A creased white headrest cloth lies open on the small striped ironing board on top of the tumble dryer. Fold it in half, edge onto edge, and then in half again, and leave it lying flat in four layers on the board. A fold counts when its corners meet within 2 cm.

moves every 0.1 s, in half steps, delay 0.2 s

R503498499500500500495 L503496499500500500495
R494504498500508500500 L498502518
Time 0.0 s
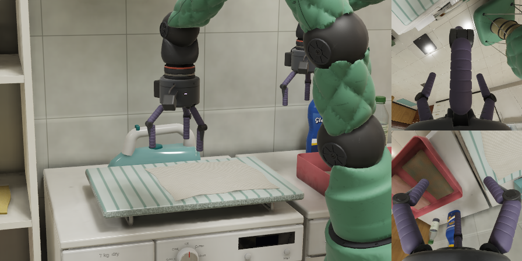C514 R571581669500600500404500471102e632499610 L491585578500600500596500529102e536480516

R482514498500522500490 L489512548500500500490
R471524500500536500500 L481522574
R466532501500542500491 L478528586500500500485
R466534501500542500500 L478528586
R468534498502542501495 L481528586502498501496
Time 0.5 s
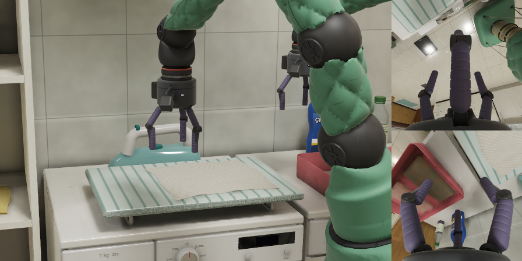C514 R567585670500600500401500487087e629502611 L488589588501600499596500529086e529483525

R469534499502542501500 L480528583
R469536499502540501496 L480530583502500501496
R469538499500538500500 L478532582502500501500
R469540499500538500496 L480534580502500501496
R469542499500538500500 L481534579
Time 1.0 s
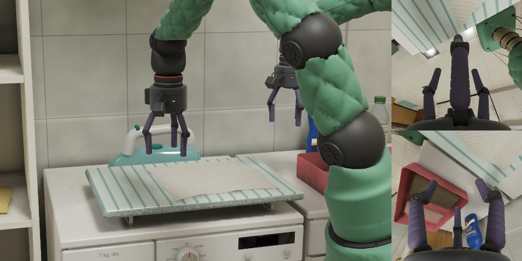C514 R560593670500600500402500517077e622507613 L483596606501600499596500530078e520490540

R469542499501538503496 L482536577502500501496
R471542497501536503500 L483536575
R472544498502534501497 L482538573502498501496
R472546498500534500500 L483538571
R474548499500534500496 L483540571502500501497
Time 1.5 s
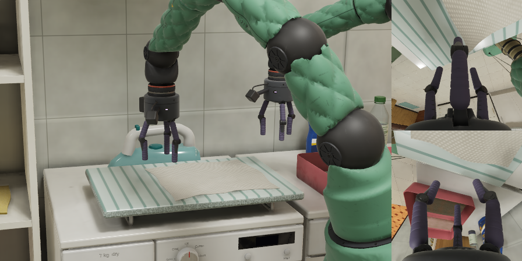C514 R553603670500600500410500544065e616514616 L479604623501600499595500530065e514499555

R474548499500534500500 L485542569
R474550499500532500500 L483544568
R481540499502524501500 L487534552
R489524498502514501500 L493518529
hold
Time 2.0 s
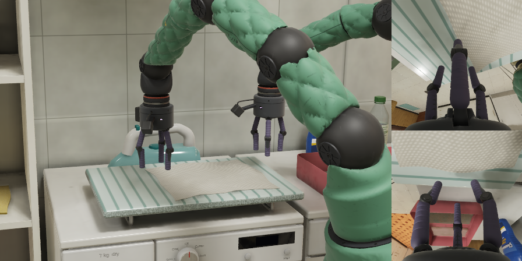C514 R547614670500600500423501564061e610522618 L475614638501600499595500530062e510510569

L503496499
hold
hold
hold
hold
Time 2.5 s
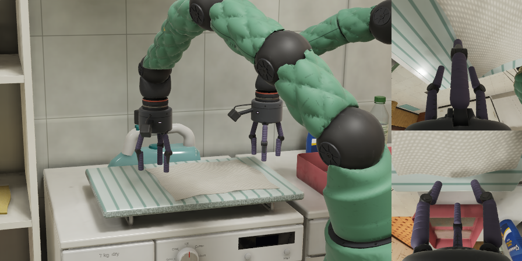C514 R546615670500600500424500565061e610522618 L475615639500600500595500530062e509512570

R506494499 L504492498
R507492497 L505492496
hold
L504494498
hold
hold
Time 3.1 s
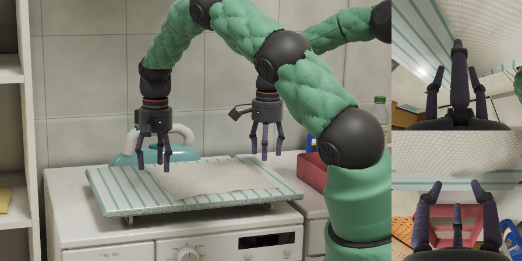C514 R547614670500600500424500565061e610522617 L475614639500600500595500530062e510511569

R501512498500502500500 L502512497500498500500
R498526499500504500500 L503526495
R497538498500506500500 L503538495
R498538499 L502538497
R501534498 L502534497
R502530497 L502528497
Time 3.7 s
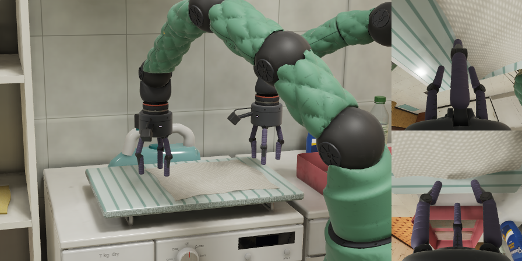C514 R546620670500600500426500567061e609525618 L475620639500600500595500531062e509514571

R502524497 L503522499
R502518497 L503516499
R503510499 L503510499
hold
hold
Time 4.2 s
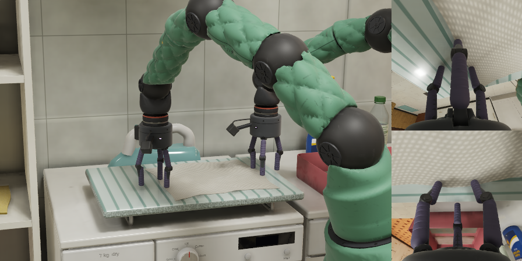C514 R546625670500600500426500567061e608527619 L475625639500600500595500531062e507516572

R501500498500500500490 L504498498499500502489
R498498496500500500490 L507498500499500502479
R496498495500500500490 L509496501
R496498495 L511496502500500500469
R496498495500500500490 L510496500
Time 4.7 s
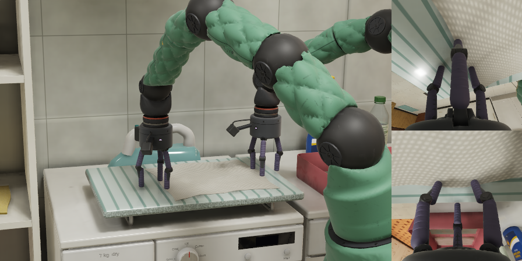C514 R545625670500600500426500567061e608528619 L475625639500600500595500531062e508516572

R496500495500500500490 L510498500500500500467
R493500496500500500490 L510500500
R495502497500500500490 L509500501500500500490
R496502495500500500490 L512502501
R496504495498500499490 L510502500500500500487
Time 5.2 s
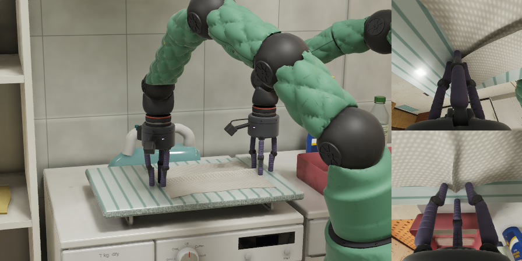C514 R544625669499600500426500568037e607528619 L476625639500600500595500531018e508516572

R497504493499500497490 L510502500
R496504495501500498490 L509502501
R499504494500500500491
R501504496500500500494
R504504498500500500495
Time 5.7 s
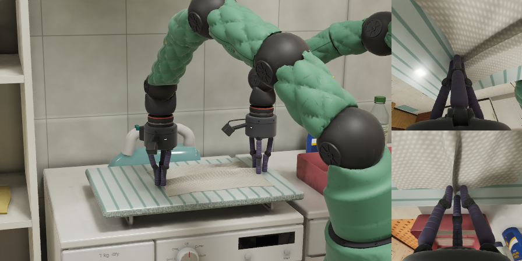C514 R542625669500600500426500568010e606529619 L478625640500600500595500531004e509516573

hold
hold
R504488498498500499500 L504488498
R505474496498500499490 L505472496
R506456494497500498500 L506454494497500501500
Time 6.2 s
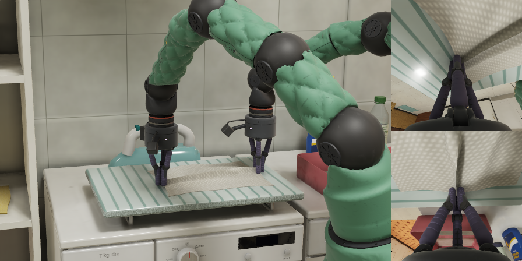C514 R542625669500600500426500568004e606529619 L478625640500600500595500531004e509516573

R508438491496500499500 L506436492496500499500
R512422482492500497500 L511420483492502497500
R518408473488502497500 L514406476486502495500
R526396462480502494500 L519396465482502495500
R532396449476504493500 L524396454476502493500
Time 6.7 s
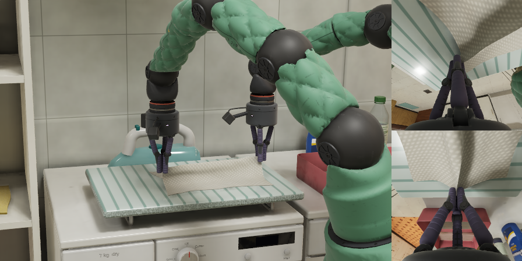C514 R543613666501600496427504568004e608523617 L479612638501600496595500530004e511509569

R537406438474504492500 L530404445474504492500
R543420430475504490500 L531420439475504490500
R545436422473504489500 L536436433473506489500
R549450417473504489500 L538452429473506489500
R548468414473504489500 L542466427473506489500
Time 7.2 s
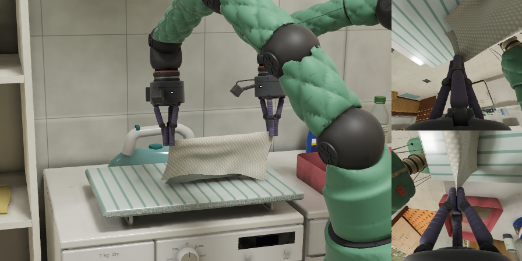C514 R550594654506598479429519568004e613513613 L485594627506598479596500528004e515502565

R548482419475504490500 L541480429475504490500
R536492440481504492500 L530490445
R521496466 L516496470489502498500
hold
hold
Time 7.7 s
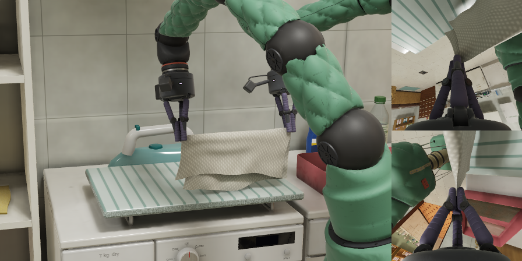C514 R558590640511593465432533566004e618507610 L492590614511593465597498525004e517499561

hold
hold
R499522519 L496522517
R493548539 L489548538
R488568557500500500500 L483568554500500500500
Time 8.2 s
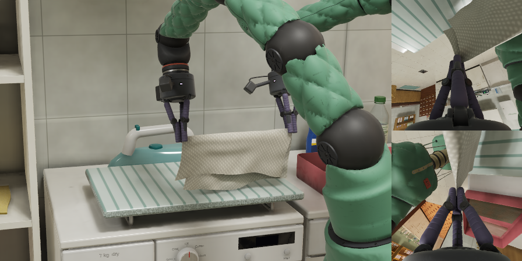C514 R558591640511593464433533566004e618507610 L491591615511593464597498524004e517499562

R486572560502500501500 L480570559502500501500
R487564559506500502500 L482562555506500502500
R489560553509500504500 L485558550509500504500
R490556551512500503500 L485554550511500505500
R489558553512500503500 L485554550511500505500
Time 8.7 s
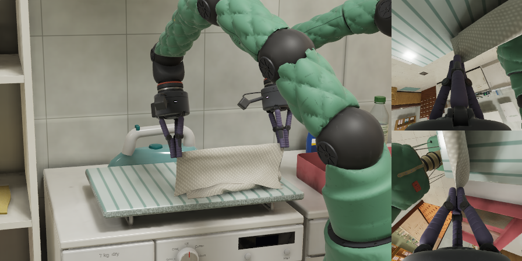C514 R554605652510593465432532566004e612520618 L487605627511593466597498525004e513511574

R489556553512500503500 L484554552513500506500
R487556554514500505500 L484552552514500505500
R487552554514500505500 L484550552515500506500
R489548553515500503518 L485546550515500506518
R493532539511500502500 L488530535
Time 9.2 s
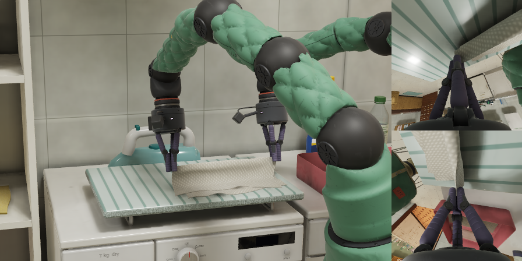C514 R551617663508596473431524569004e608531622 L484617638509596474597498525004e511520581

R497514522506500502532 L494512520505500503532
R500496510 L496494509
R500484507 L502484508
R500474510 L499472512
R497466515 L499464516
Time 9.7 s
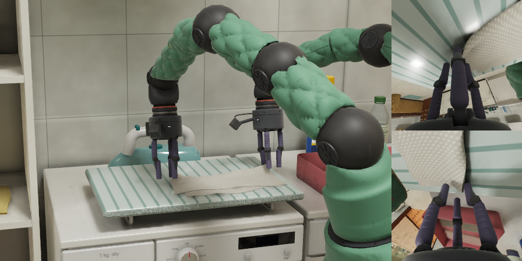C514 R550621669506597477431521570036e606536623 L482621643507597478597499525036e511524583

R498470511 L499468512
hold
R503492499
hold
hold
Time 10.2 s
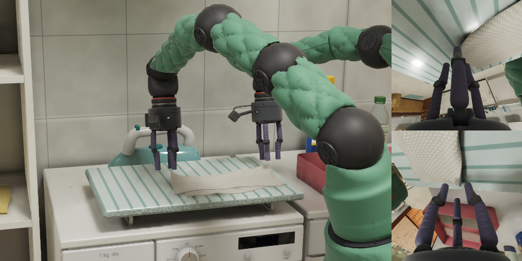C514 R549616671506597478431521570036e605537623 L482616645507597478597499525036e512524584

R485480497506506499503 L528480476504506501503
R468462498510514500506 L553462454507514500506
R452450492513518499500 L573450436510518500500
R451452491513520502510 L578450432511520498510
R452462489513520502500 L577460439511520498500
R451468491513520502503 L576466445510520500507
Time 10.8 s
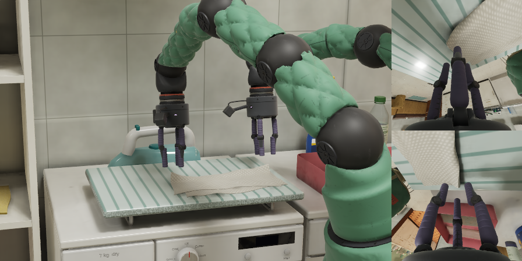C514 R543611671506598482437517575046e602536620 L490611638505598482598498518037e515510574

R451474486513520502500 L574474451510520500500
R451482484513520502503 L572480454510520500503
R452490482513520502500 L568490459508520498500
R453496480512520503503 L568496464507518500503
R454500479512520503500 L567500468509518501500
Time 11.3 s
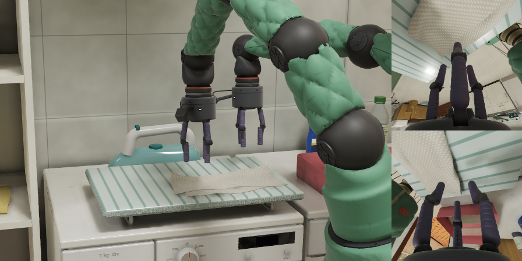C514 R532606668503600491449509585052e596536616 L505605627503599489600497502052e522497561

R455504477512520503503 L567504473509520501503
R456508473512518503500 L567508475509520501500
R457512471512520503503 L565512479509520501503
R456518468511520505500 L564518483509520501500
R460522470511518505500 L557520488509518501500e509490501
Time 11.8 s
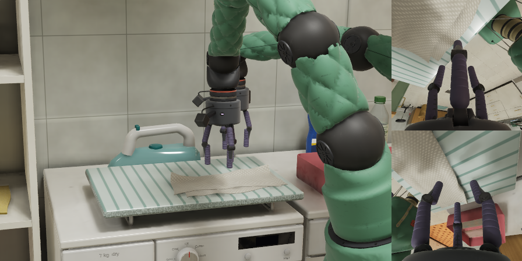C514 R522607664500600499461501592060e591537611 L519607621501600495599498488060e527492555

R472516477509512504500 L542516492507514500500
R486508488 L522508496
hold
hold
hold
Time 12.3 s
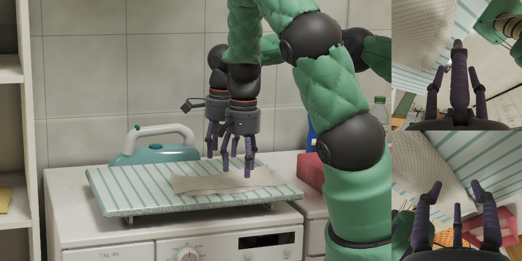C514 R515610660498600506471494596061e588537608 L527611619500600500597500478062e528490554

hold
R526498494497500501497 L475498498500506500507
R548498486496498499495 L448502494500514500514
R568500478496498499500 L426504491500520500500
R573500470496496499500 L422508491499524502521
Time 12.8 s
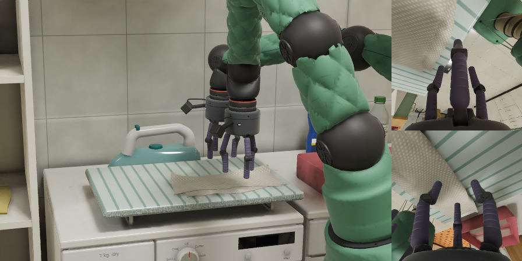C514 R517611659498600505471495596061e591533609 L524611619500600500597500475062e527491554

R577506461494498498500 L420512490501524503500
R579510454494498498495 L420516490501524503511
R582516447494498498500 L419522491502524501500
R578520442494496498500 L424524492500522500500
R557514454e533462498 L447520493499516502500
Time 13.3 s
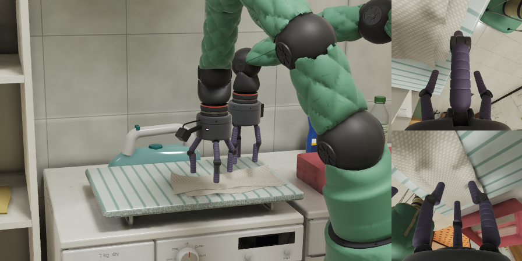C514 R533613651499600502469498595051e603519608 L507614617500600500591500458090e520494553

R532506474
hold
hold
hold
hold
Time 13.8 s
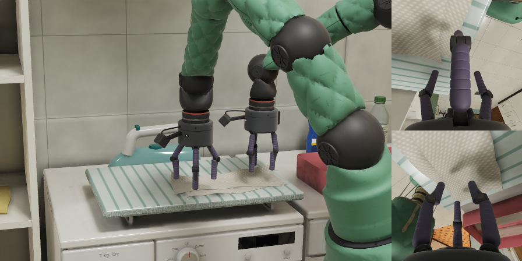C514 R540615645499600500468500595051e608513607 L499617617500600499588500452090e517497555

hold
R502514501501500498500 L503512499
R502528501 L503528499503502499500
R502538501 L503538499
R502536501 L503536499
R503528499 L503528499500502500500
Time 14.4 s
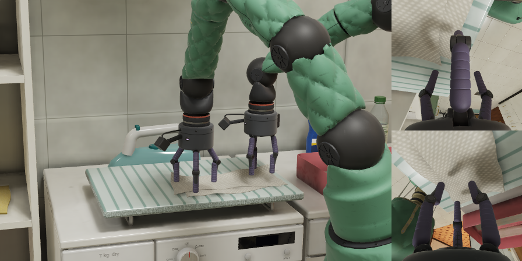C514 R540620646501600500468501595051e607515608 L500622617500600500587500451090e516498556

R503522499502500501500 L503522499
R502514497 L501516498
R502510497 L501512498
L501506498
hold
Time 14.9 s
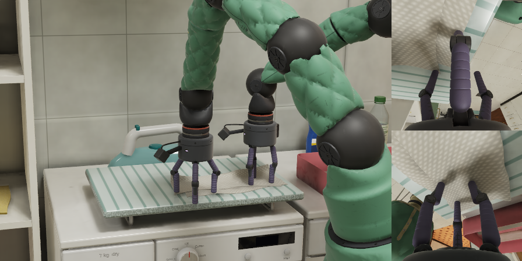C514 R540624646500600500468500595051e606518609 L499627617500600500587500450090e515501559

hold
R503502499500498500500 L506498499500496500497
R504502501500496500500 L508498498500492500490
R507502500500494500500 L511496498500488500500
R511502502500492500500 L512494496500484500500
R511502502500490500500 L516498494497480501494
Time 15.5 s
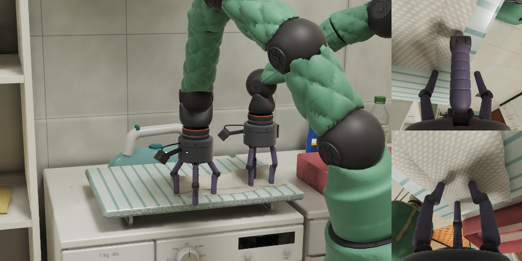C514 R540624646500600500466500594051e606518609 L500627617500600501588500453087e515501558

R512502503500488500500 L516496494498478499490
R512502503500488500500 L516498494498476499500
R511502505500488500500 L516498494498476499494
R511502505500490500500 L515498496497476501500
R511502505500490500500 L515498496498478499497
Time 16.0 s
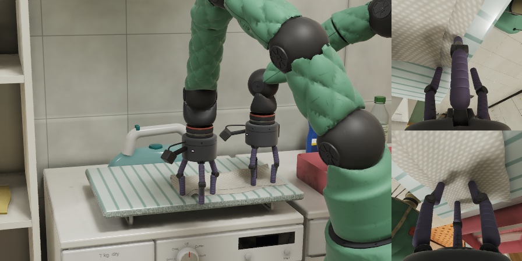C514 R541625647500600500460500592051e607518610 L502626617500600501594500466069e516500558

L512498496498482499500
R508502503500494500500 L509500497500486500500
hold
hold
L504498498498498499500
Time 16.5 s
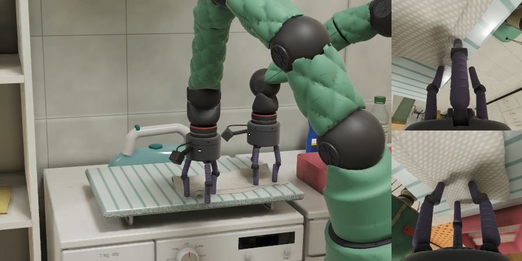C514 R542625648500600500455500589051e607518611 L504625616500600501598500480063e517500558

hold
hold
hold
R508502496502502501500 L503500499500502500500
R510502492502504501500 L500500500500504500500
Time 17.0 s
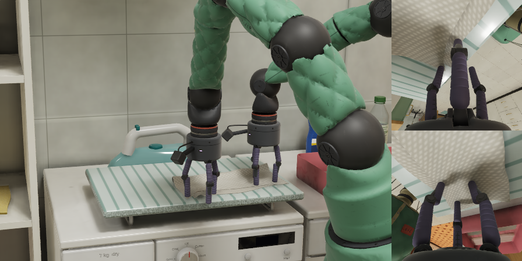C514 R542625648500600500454500589051e607518611 L504625616500600501598500481063e517500558

R513502487500510500500 L500500500500510500500
R515502481500512500500 L499500502500514500500
R515502478500516500500 L499500502500516500500
R516502477500516500500 L498500503500516500500
R513502480500514500500 L499500502500514500500
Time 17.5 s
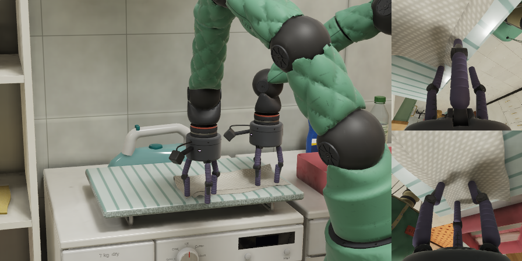C514 R544624646500600500460500592051e609516610 L504625617500600501597500474063e517500558

R513500485498510499500 L499496502500510500500
R509486490 L500484500
R503470495500502500505 L504468501500502500506
R486450507 L518448505
R464438521500502500514 L535438509500496500514
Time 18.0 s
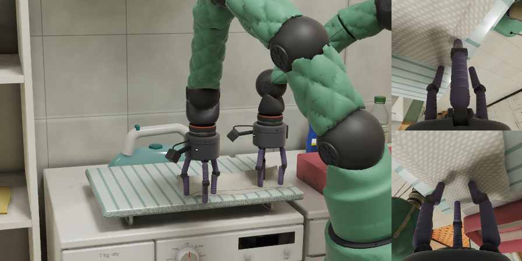C514 R546623643500600500467500594051e610514608 L503624617500600501595500468063e517499557

R437442540 L555440518500494500500
R416450552500504500522 L568450524498490499514
R409466559 L577466528498490499500
R410478558502504501508 L576478527498490499508
R423490549 L569490523500492500500
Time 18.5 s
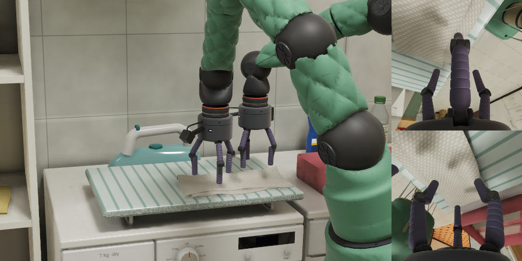C514 R532612652500600500468500595073e602519609 L514613621500600501596500472084e523494556

R433496542 L560494519500492500500
R439498536500502500500 L552498516500492500500
R455498527 L542498514
R476498515
R492498504 L513498502
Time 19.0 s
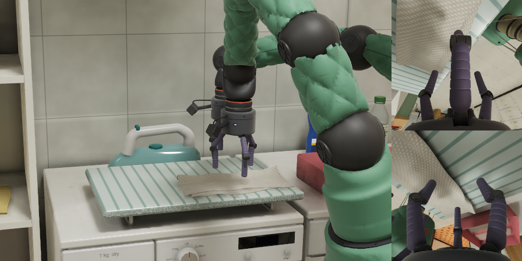C514 R517611661501600500470501595081e588542610 L526612626500600500598500478092e528493559

hold
R504496498502500501500
hold
hold
R524498490500500500489 L487502491500504500482
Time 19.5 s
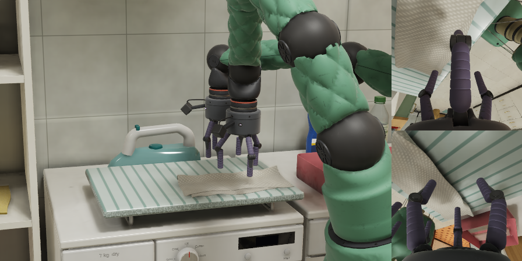C514 R516612662501600500470500595081e586545610 L527612626500600500598500478092e528493560

R545498480 L473506482500506500500
R563498470502498501478 L463510473500510500471
R576502459 L461516471500510500500
R587510450499498502466 L463522473500510500484
R596522437499498502500 L469528479500508500500
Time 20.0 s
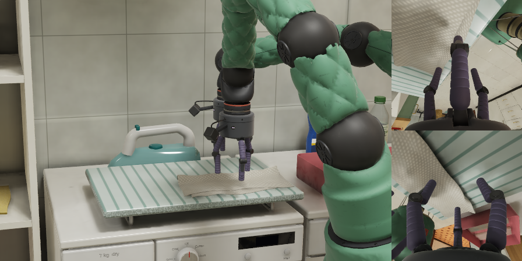C514 R524612658500600501469499595074e595530610 L522614623500600500597500474062e526494558

R603532427499498502483 L478530483
R594540426500498500500 L486530488502504501500
R578540434498498499500 L491528492
R550538459 L494526494
R523530480 L498524496499500502497
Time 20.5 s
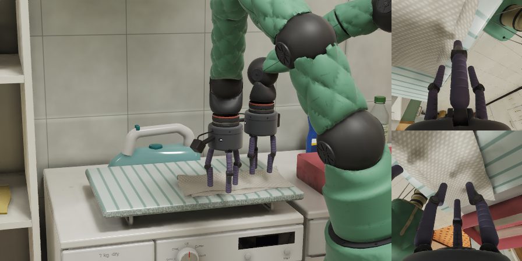C514 R543619644499600501468499595041e609513607 L517621619501600500595500470058e522497559

R509522494 L501518498
R504514498 L503514499
hold
R503502499
R504502501500498500500
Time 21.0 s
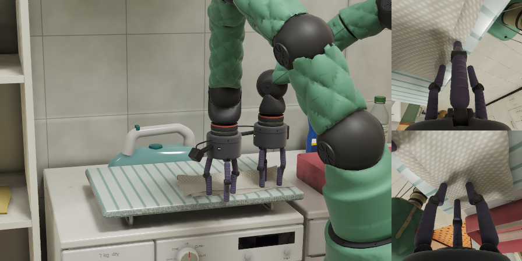C514 R546624642500600500468500595041e610514608 L516625619500600500595500470055e521499561

R506502502500496500500
R508502503500492500500
R510502507500490500500
R512502508500488500500
R512502508502488501500
